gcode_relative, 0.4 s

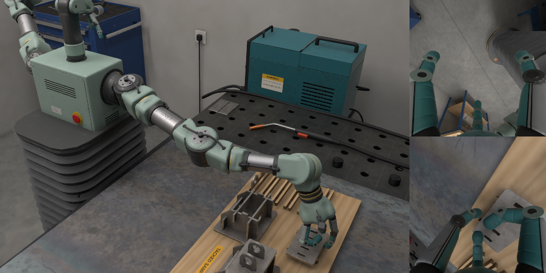R -34 -944 63, -1 -42 -91, 0 91 -42, 10, tips 0 1 147, 16 10 108, -16 9 109. L 347 289 330, 0 0 -100, 0 -100 0, 142, tips 0 82 147, 71 -41 147, -71 -41 147. Base. Camera -881 -1075 911, 72 44 -54, 53 -85 0

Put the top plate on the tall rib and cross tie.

T1 G91 G1 X-0.9 Y0.7 Z-16.5 A0.1 B-0.4 C-0.5 S9.8
